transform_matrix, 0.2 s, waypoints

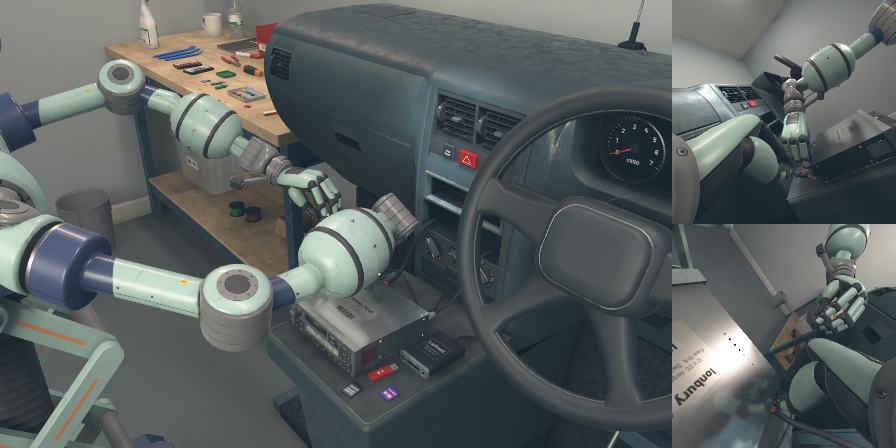R 648 -333 49, 35 4 -94, -2 100 3, 3, tips 14 34 125, 16 58 126, 7 45 63, -10 43 55. L 620 -216 121, 18 -58 -79, -24 76 -61, 0, tips 14 -43 123, 21 -51 126, 4 -49 124, -12 -51 122. Camera 0 -1102 713, 51 71 -49, 80 -60 -2
right matrix: -0.936 -0.018 0.352 0.648 -0.005 0.999 0.037 -0.333 -0.353 0.033 -0.935 0.049; gripper: 0.003; thumb: 0.014 0.034 0.125; index: 0.016 0.058 0.126; middle: 0.007 0.045 0.063; ring: -0.010 0.043 0.055
left matrix: -0.955 -0.236 0.180 0.620 -0.296 0.755 -0.585 -0.216 0.002 -0.611 -0.791 0.121; gripper: 0.000; thumb: 0.014 -0.043 0.123; index: 0.021 -0.051 0.126; middle: 0.004 -0.049 0.124; ring: -0.012 -0.051 0.122

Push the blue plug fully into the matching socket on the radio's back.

right matrix: -0.936 -0.018 0.352 0.647 -0.005 0.999 0.037 -0.333 -0.352 0.032 -0.935 0.049; gripper: 0.000; thumb: 0.016 0.043 0.123; index: 0.018 0.047 0.123
left matrix: -0.955 -0.236 0.180 0.619 -0.297 0.755 -0.584 -0.216 0.002 -0.611 -0.791 0.121; thumb: 0.015 -0.048 0.121; index: 0.020 -0.045 0.124; middle: 0.004 -0.048 0.124
